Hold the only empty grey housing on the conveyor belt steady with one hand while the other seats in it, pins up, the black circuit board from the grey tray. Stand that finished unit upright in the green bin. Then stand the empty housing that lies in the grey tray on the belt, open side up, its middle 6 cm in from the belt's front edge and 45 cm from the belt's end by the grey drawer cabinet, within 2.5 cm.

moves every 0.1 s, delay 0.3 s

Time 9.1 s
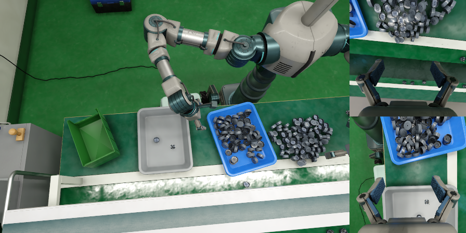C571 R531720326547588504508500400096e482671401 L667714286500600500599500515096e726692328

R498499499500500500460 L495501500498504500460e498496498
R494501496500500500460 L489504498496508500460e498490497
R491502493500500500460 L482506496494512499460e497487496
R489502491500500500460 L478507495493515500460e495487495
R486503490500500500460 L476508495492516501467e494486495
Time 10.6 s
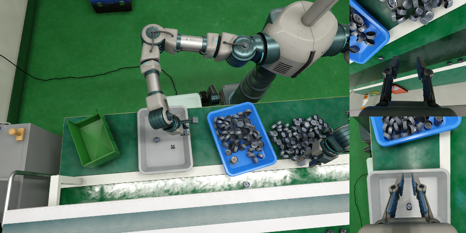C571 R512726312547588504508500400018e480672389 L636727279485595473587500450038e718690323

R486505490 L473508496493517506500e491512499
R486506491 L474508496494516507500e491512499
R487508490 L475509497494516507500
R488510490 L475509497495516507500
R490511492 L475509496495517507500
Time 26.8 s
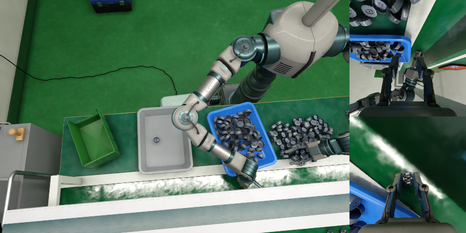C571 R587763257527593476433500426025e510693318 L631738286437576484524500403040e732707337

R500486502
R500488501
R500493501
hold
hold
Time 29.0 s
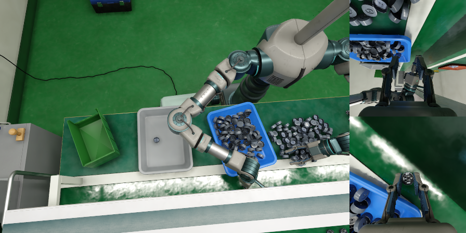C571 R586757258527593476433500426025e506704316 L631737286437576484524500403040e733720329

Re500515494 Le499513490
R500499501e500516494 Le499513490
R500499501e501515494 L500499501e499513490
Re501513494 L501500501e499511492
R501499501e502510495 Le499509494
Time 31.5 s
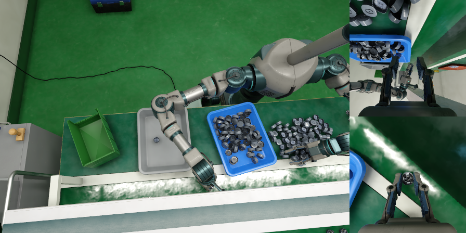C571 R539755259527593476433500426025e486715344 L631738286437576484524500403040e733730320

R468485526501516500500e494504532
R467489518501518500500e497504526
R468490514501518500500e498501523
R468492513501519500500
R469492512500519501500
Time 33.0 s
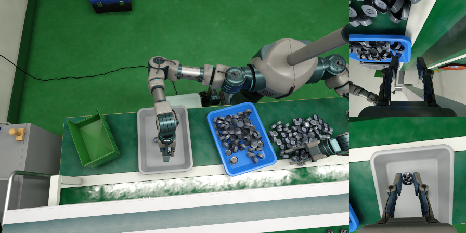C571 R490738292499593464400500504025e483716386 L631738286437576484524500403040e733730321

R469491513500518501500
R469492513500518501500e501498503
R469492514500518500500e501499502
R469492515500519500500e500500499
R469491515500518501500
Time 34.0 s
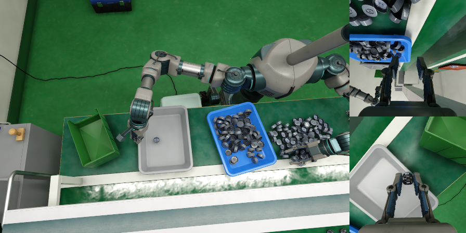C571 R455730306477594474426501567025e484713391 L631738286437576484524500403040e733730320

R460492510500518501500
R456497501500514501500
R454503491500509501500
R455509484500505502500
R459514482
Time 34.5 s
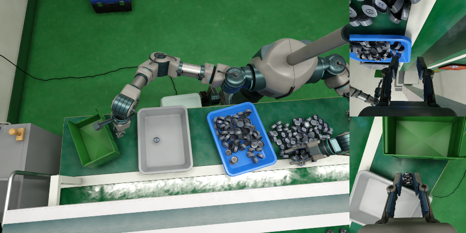C571 R435726312470594483453500588025e483710384 L631738286437576484524500403040e733730320

R467521485500500502500
R474528488
R480532490
R483535491
R484536492
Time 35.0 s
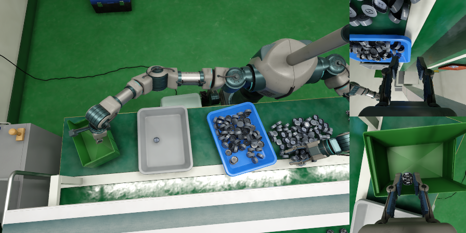C571 R413735304469594486459500591025e482711366 L631738286437576484524500403040e733730320

R485534492
R488529495
R492523497
R496516500
R500510501
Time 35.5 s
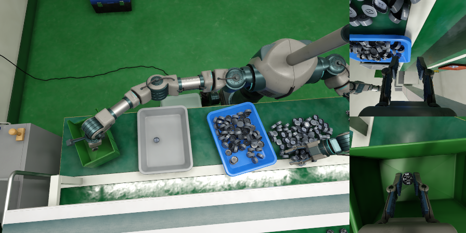C571 R403755300469594486458500591025e483714356 L631738286437576484524500403040e733730320

R501504502
hold
hold
hold
R502499501500500500515
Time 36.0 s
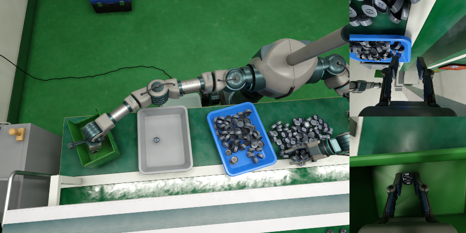C571 R401762299468594485458500591025e483715355 L631738286437576484524500403040e733730320

hold
hold
hold
R503490502
R504477503
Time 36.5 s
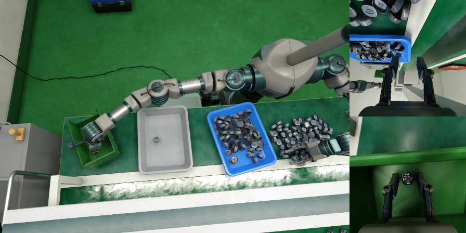C571 R401762299468594486458500591040e483715355 L631738286437576484524500403040e733730320

R509464505
R516455508
R521450511e497497516
R524450512
R529456513
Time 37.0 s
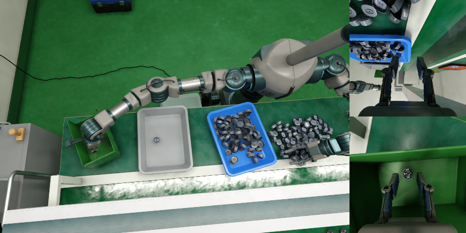C571 R404749301468594486458500591040e482712360 L631738286437576484524500403040e733730320

R535465518
R540477519500496500500
R543490515499489500500e502501539
R543501509499484500500e503506534
R539506505499482500500e504508528
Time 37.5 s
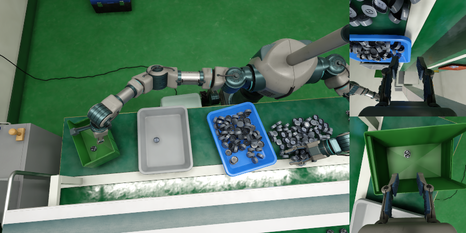C571 R421728308467593485456499590040e482710376 L631738286437576484524500403040e733730320

R535507503499481500500e504507523
R533506504499481500500e504507520
R531505504499481500500
R530506504499480500500
R529506502498481500500
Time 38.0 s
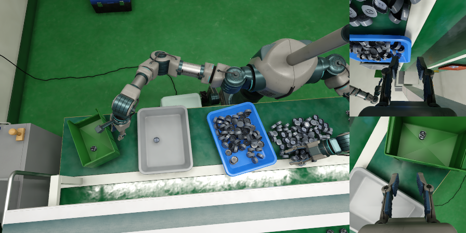C571 R441731311471592473430499572040e484714394 L631738286437576484524500403040e733730320

R529508501498481499500
R529508502498481499500e504511510
R529507503498481500500e504512509
R530506503498481500500
R530506502498481500500
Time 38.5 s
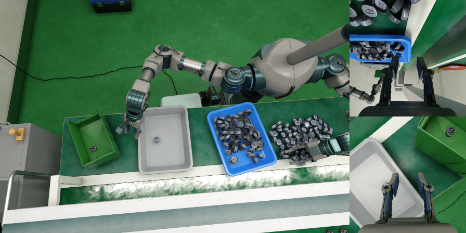C571 R456735312481590462410500543040e488718403 L631738286437576484524500403040e733730320

R530508502498481500500
R531510502498481500500e504511506
R528515502498483499500e504512505
R522524502499486499500e505512507
R514527502499491499500e505511506
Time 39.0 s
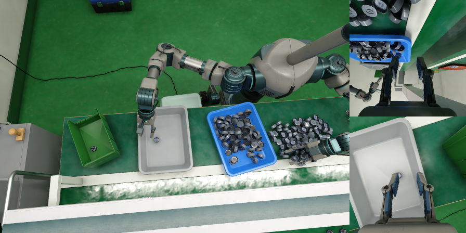C571 R472740313495589454400499509040e491724409 L631738286437576484524500403040e733730320

R506522501
R502514501500499500500
hold
hold
hold
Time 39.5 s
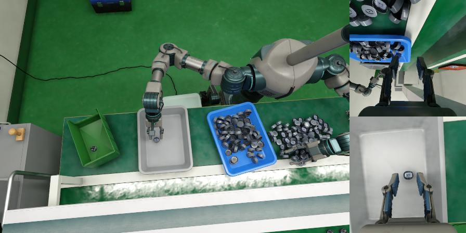C571 R478753313502588453400500495040e493729413 L631738286437576484524500403040e733730320

hold
R500510498500498500500
R500520496500496499500
R500520497
R501513499499499500500e500507497
R501506500e500506498
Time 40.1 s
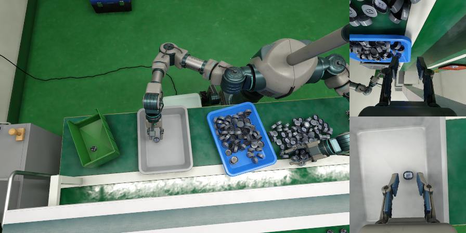C571 R478757312503588453400500493040e493729413 L631738286437576484524500403040e733730320

hold
hold
R501498501500500500480
hold
hold
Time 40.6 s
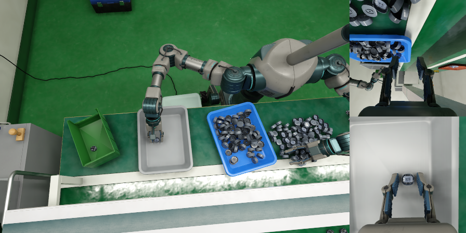C571 R478762311505588453400501491040e494731413 L631738286437576484524500403040e733730320

hold
hold
R501496501
R500492501
R500487501
R500484501
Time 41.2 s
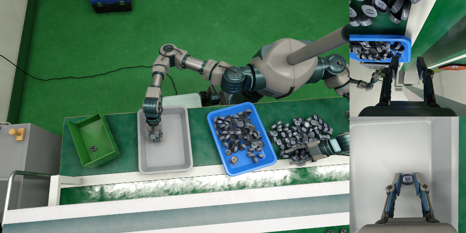C571 R478762311505588453400501491028e494731413 L631738286437576484524500403040e733730320

R500484501
R501486500
R501491500
hold
R501498501
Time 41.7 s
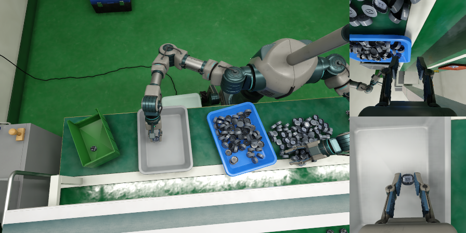C571 R478755311505588453400501491028e493729412 L631738286437576484524500403040e733730320

hold
R501496500
R500484497e495498491
R500474490e490494481
R499478473500502501500e484488467
R498488456500503501500e481486456
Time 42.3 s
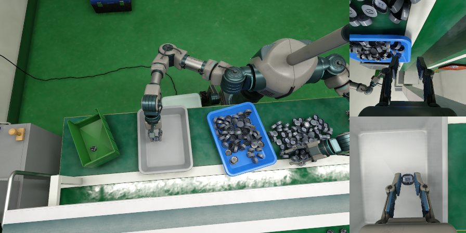C571 R478752310505588453400501491028e492728411 L631738286437576484524500403040e733730320

R497495448500503500500e482486449
R497498447500503501500e486489450
R498498447499503501500e490490450
R498499447499503501500e493490449
R499502446499503501500e496491448
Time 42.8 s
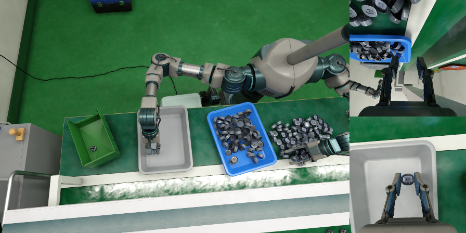C571 R476746288503589454400501495028e483722389 L631738286437576484524500403040e733730320

R500505449499503502500
R501515456
R502525464499502501500
R503529470
R503526475
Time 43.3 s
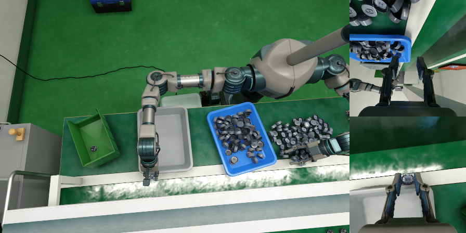C571 R476750260500589454400500500028e482717363 L631738286437576484524500403040e733730320

R502520484
R501513492
R501506498
R501501501
hold
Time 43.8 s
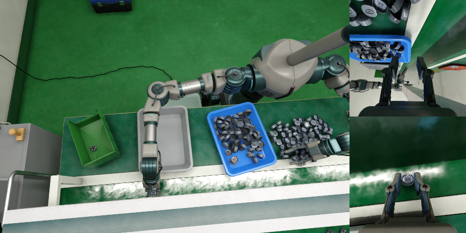C571 R477763247499589454400500501028e483717353 L631738286437576484524500403040e733730320

hold
R501499501500500500515
R501499501500500500514
hold
hold
R501491504
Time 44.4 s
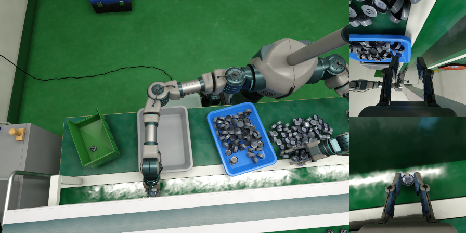C571 R477764247499588453400500501031e483717353 L631738286437576484524500403040e733730320

R500479510
R499470521
R498469534
R498471543
R497472547e497507533
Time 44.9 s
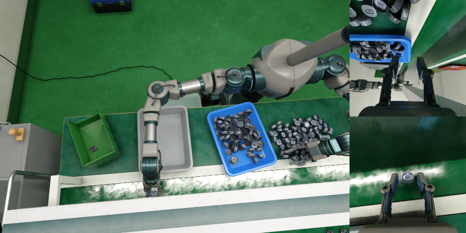C571 R476758250499588453400500501042e483717358 L631738286437576484524500403040e733730320

R496475545
R496480541
R497484535
R498487526
R499492516
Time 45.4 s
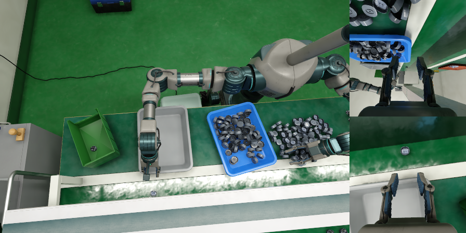C571 R475744273499588453400499501042e482719377 L631738286437576484524500403040e733730320

R500496507
hold
hold
hold
hold
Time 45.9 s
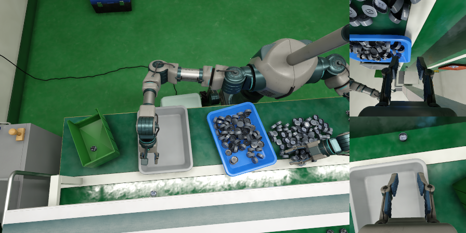C571 R474740282499588453400500501042e482720383 L631738286437576484524500403040e733730320

hold
hold
hold
hold
hold
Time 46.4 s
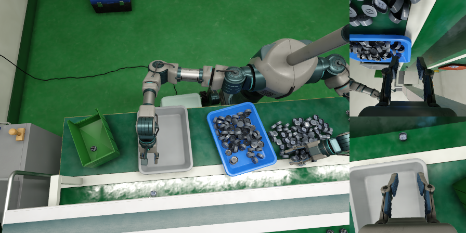C571 R474740282499588453400500501042e482720383 L631738286437576484524500403040e733730320

hold
hold
hold
hold
hold
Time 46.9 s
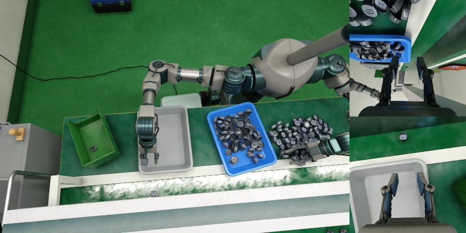C571 R474740282499588453400500501042e482720383 L631738286437576484524500403040e733730320

done
